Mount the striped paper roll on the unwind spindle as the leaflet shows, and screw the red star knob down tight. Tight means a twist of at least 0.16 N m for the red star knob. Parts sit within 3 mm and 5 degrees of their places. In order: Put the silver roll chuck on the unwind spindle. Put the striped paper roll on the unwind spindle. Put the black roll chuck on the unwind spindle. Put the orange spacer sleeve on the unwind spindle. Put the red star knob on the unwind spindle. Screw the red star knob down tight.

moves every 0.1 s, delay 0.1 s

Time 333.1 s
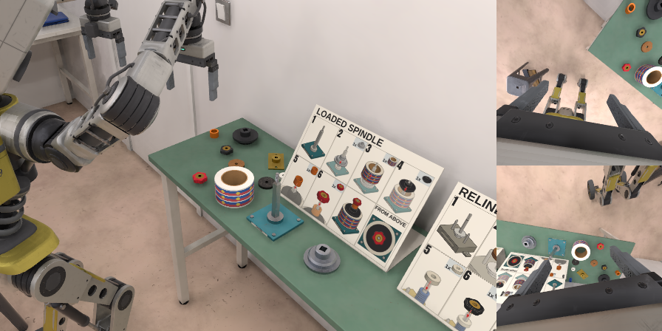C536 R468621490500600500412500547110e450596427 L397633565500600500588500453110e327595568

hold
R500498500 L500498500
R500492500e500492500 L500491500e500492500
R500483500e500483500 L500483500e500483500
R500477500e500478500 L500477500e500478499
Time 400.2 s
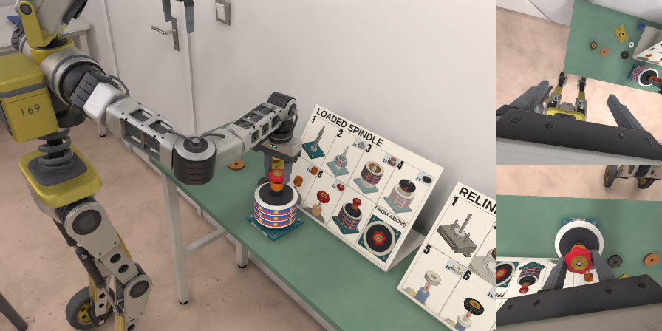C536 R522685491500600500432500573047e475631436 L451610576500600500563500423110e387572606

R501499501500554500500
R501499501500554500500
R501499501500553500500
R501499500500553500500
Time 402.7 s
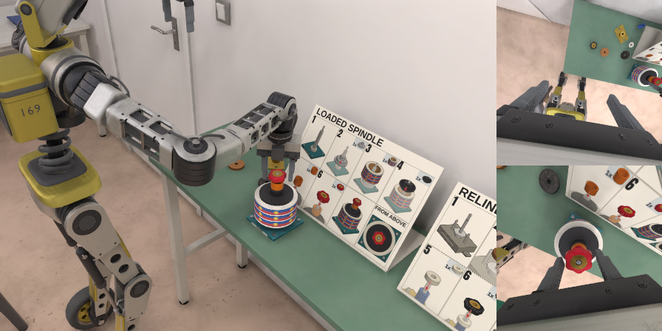C536 R522685491500600500600500505059e475632436 L451610576500600500563500423110e387572606

R500500500500447500500
R499500500500446500500
R499500500500446500500
R500500501500447500500
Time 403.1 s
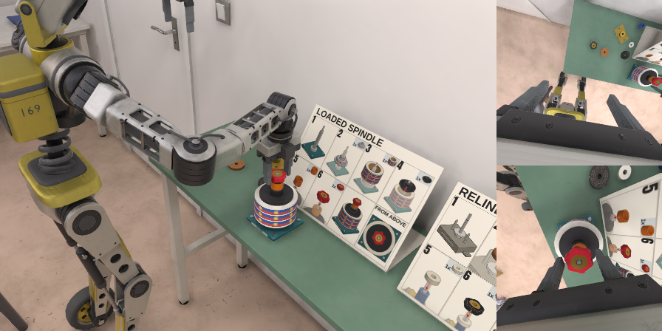C536 R522685491500600500565500576059e475632436 L451610576500600500563500423110e387572606

R500500501500447500500
R500500500500446500500
R500500500500446500500
R501500500500447500500
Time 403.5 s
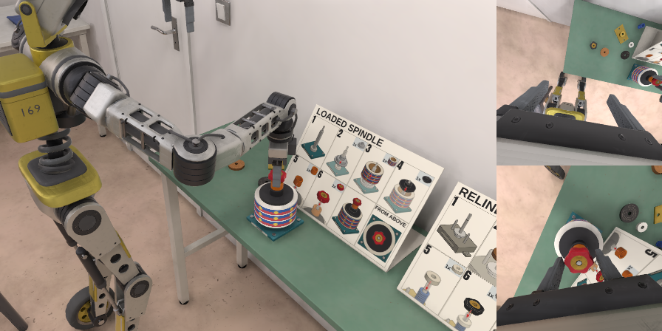C536 R522685491500600501500499600059e475632436 L451610576500600500563500423110e387572606

R501500500500447500500
R500500500500447500500e501496500
R500500500500447500500
R500500500500447499500
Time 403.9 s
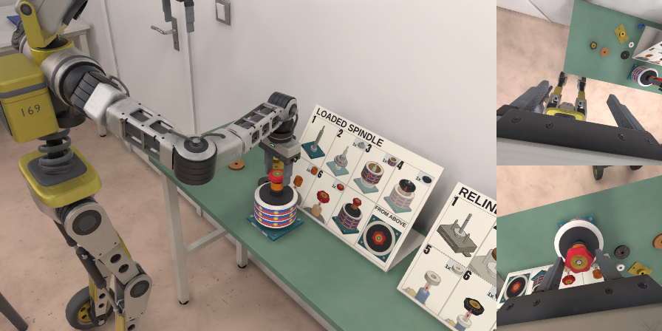C536 R522685491500600500422499562059e475631437 L451610576500600500563500423110e387572606

R500500500500446500500
R500500500500446500500
R500500500500447500500
R500500500500447500500
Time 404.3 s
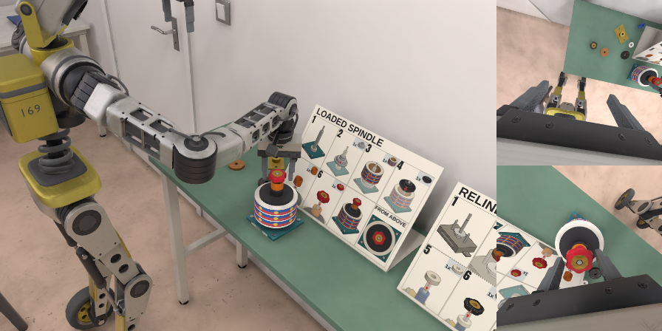C536 R522685491500600500401500487059e475631437 L451610576500600500563500423110e387572606

R500500500500446500500
R500500500500446499500
R500500500500447499500
R500500499500447500500
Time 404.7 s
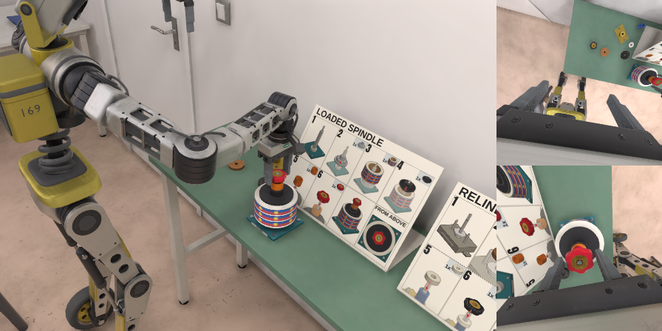C536 R522685491500600500441500419059e475631436 L451610576500600500563500423110e387572606

R500500500500447500500
R500500500500450500500
R500499500500469500500
R500499500500489500500
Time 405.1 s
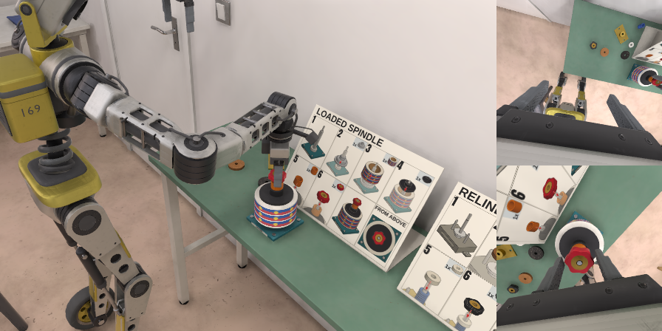C536 R522685491500600500511500401059e475631437 L451610576500600500563500423110e387572606

R500500500
R500500500500500500460
R500500500500500500460
R500500500500500500460
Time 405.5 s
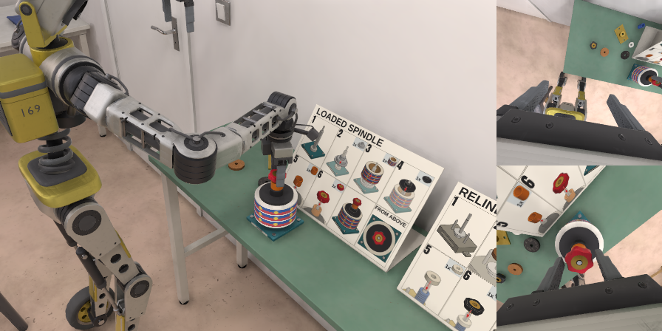C536 R522685491500600500515500401047e475631436 L451610576500600500563500423110e387572606

R500500500500501500490
R500500500500504500490
R500500500500522500490
R500500500500542500500e500496499
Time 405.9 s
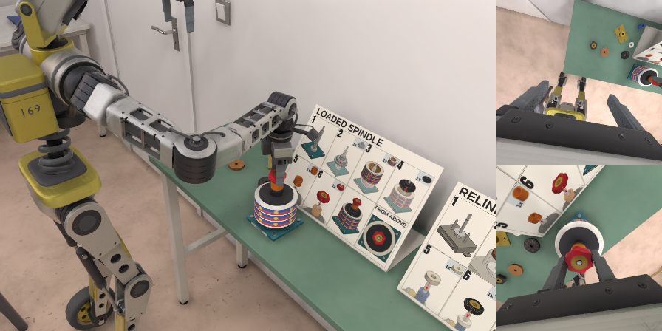C536 R522685491500600500509500400047e475631436 L451610576500600500563500423110e387572606

R500500500500552500500
R500500500500554500500
R500500500500553500500
R500500500500553500500
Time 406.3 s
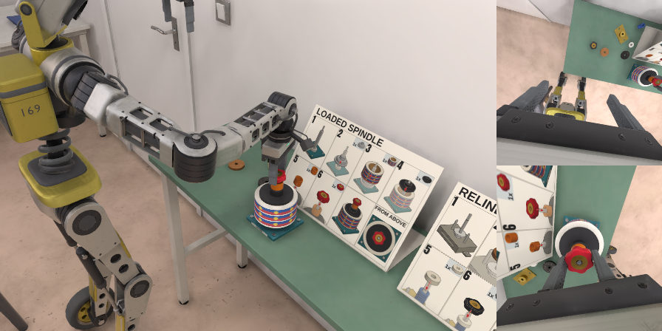C536 R522685491500600500437500422047e475630436 L451610576500600500563500423110e387572606

R500500500500554500500
R500500500500554500500
R500500500500553500500
R500500500500553500500
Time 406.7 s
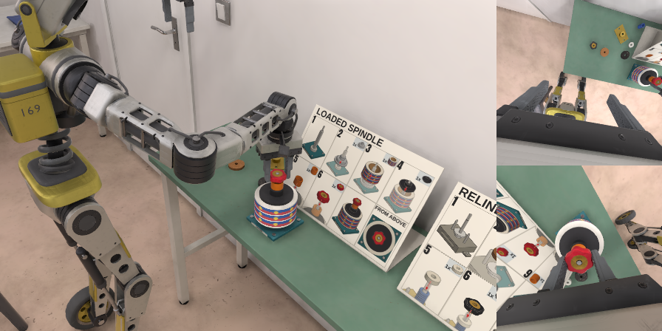C536 R522685491500600500400500491047e475631436 L451610576500600500563500423110e387572606

R500500500500554500500
R500500500500554500500
R500500500500553500500
R500500500500553500500
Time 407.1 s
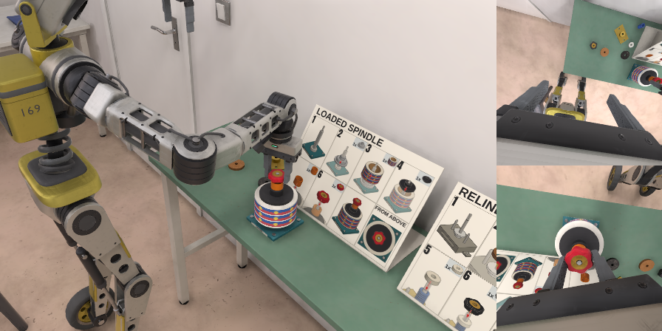C536 R522685491500600500425500566047e475631436 L451610576500600500563500423110e387572606

R500500500500554500500
R501500500500554500500
R501500500500553500500
R501500500500553500500e500496499
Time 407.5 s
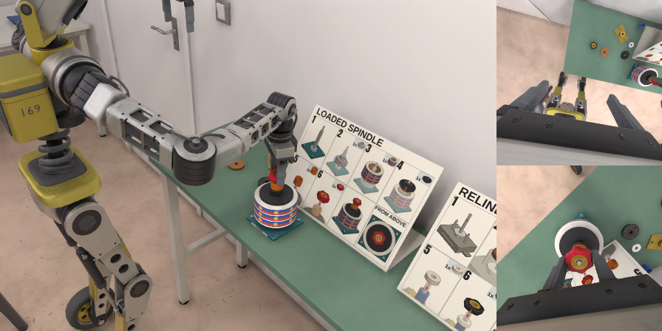C536 R522685491500600500495500600047e475632437 L451610576500600500563500423110e387572606

R500500500500554500500
R500500500500554500500
R500500500500553500500
R500500500500553500500
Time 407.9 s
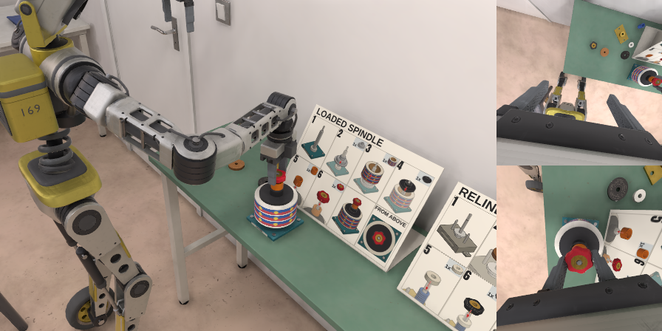C536 R522685491500600500569500573047e475632436 L451610576500600500563500423110e387572606

R500499500500554500500
R500499500500554500500
R500499500500553500500
R500499500500550500500
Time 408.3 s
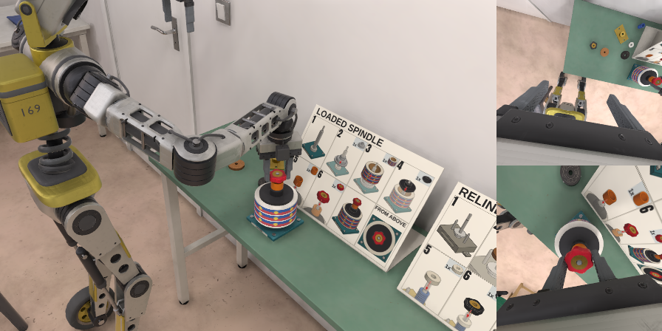C536 R522685491500600500600500501047e475632437 L451610576500600500563500423110e387572606

R500499500500532500500
hold
hold
hold
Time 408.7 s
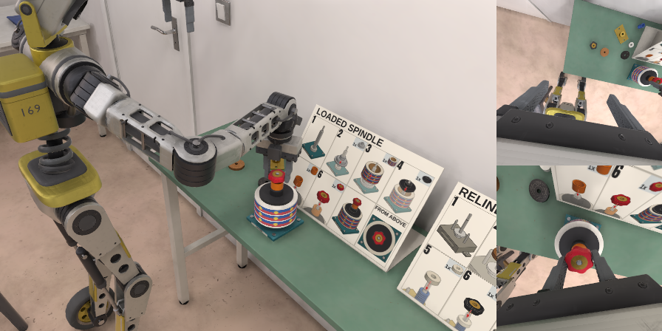C536 R522685491500600500593500463047e475633437 L451610576500600500563500423110e387572606

hold
hold
R500498500
hold
hold
R500498500500500500514
R500498500500500500512
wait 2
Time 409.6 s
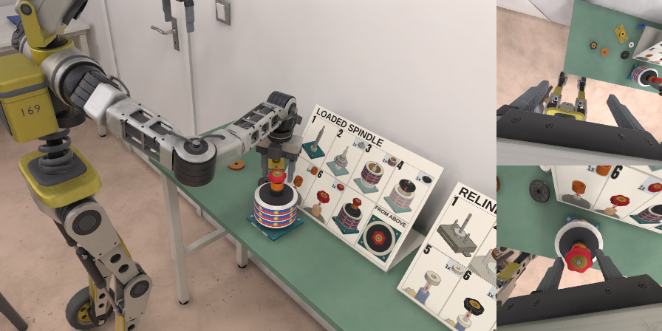C536 R522684491500600500593500464059e475633437 L451609576500600500563500423110e387572606

R500501500500488500500
R500500500500467500500
R500500500500452500500
R500500500500447500500
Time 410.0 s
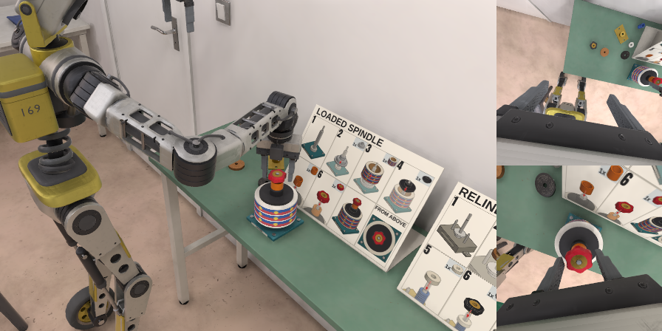C536 R522685491500600500600500495059e475633437 L451610576500600500563500423110e387572606

R500500500500446500500
R500499500500446500500
R500500500500447500500
R500500500500447500500
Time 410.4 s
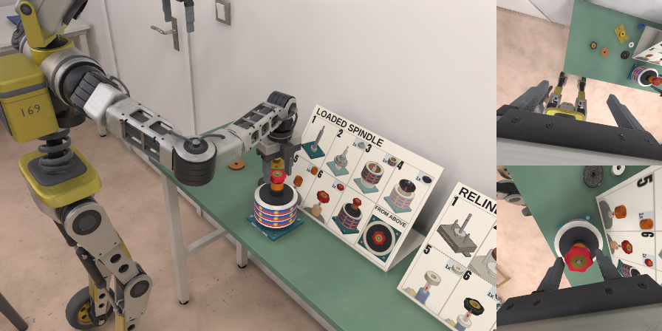C536 R522684491500600500572500569059e475632437 L451610576500600500563500423110e387572606

R500500501500447500500
R500500501500447500500
R500500500500446500500e501496500
R500500499500446500500
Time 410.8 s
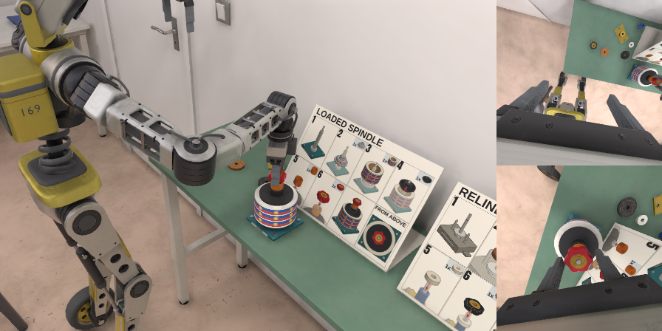C536 R522685492500600500511500599059e475632437 L451610576500600500563500423110e387572606

R500500499500447500500
R499501500500447500500
R500501501500447500500
R500500501500446500500
